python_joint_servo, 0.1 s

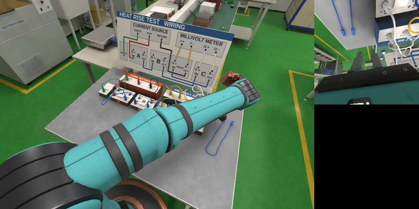R joints 42 -3 109 25 48 -46, 595 -391 941, 54 -7 -84, 15 99 1, 26. Camera 67 -167 1484, 64 13 -76, 21 -98 2
arm.servo_j([0.737, -0.050, 1.898, 0.430, 0.843, -0.796])
arm.gripper.move(0.026)

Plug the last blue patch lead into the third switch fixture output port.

arm.servo_j([0.742, -0.037, 2.023, 0.483, 0.494, -0.689])
